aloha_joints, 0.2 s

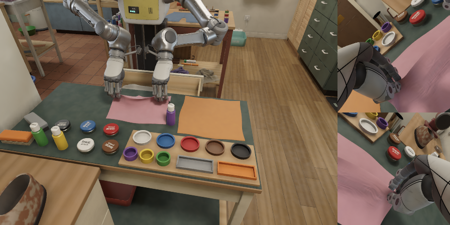R joints 92 19 -90 53 -114 59 -117, 776 52 856, 2 -7 -100, 100 0 2, 0, tips 19 52 130, 26 64 135, 5 61 134, -11 59 131. L joints 54 46 -52 94 37 -73 51, 768 235 856, 2 7 -100, -100 5 -2, 0, tips 18 -49 131, 24 -65 136, 7 -62 135, -11 -57 131. Torso joints 649. Base. Camera 1505 383 1376, -77 -12 -63, -15 99 0
[0.941, 0.794, -0.906, 1.636, 0.653, -1.267, 0.896, 0.00, 0.018, -0.049, 0.131, 0.024, -0.065, 0.136, 0.007, -0.062, 0.135, -0.011, -0.057, 0.131, 1.605, 0.328, -1.575, 0.931, -1.994, 1.035, -2.034, 0.00, 0.019, 0.052, 0.130, 0.026, 0.064, 0.135, 0.005, 0.061, 0.134, -0.011, 0.059, 0.131, 0.649, 0.000, 0.000, 0.000]

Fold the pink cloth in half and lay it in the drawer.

[0.951, 0.803, -0.897, 1.650, 0.667, -1.286, 0.893, 0.00, 0.020, -0.068, 0.121, 0.022, -0.045, 0.128, 0.006, -0.054, 0.131, -0.011, -0.057, 0.131, 1.621, 0.346, -1.571, 0.959, -1.989, 1.046, -2.031, 0.00, 0.020, 0.069, 0.121, 0.023, 0.048, 0.129, 0.006, 0.055, 0.131, -0.011, 0.059, 0.131, 0.649, 0.000, 0.000, 0.000]
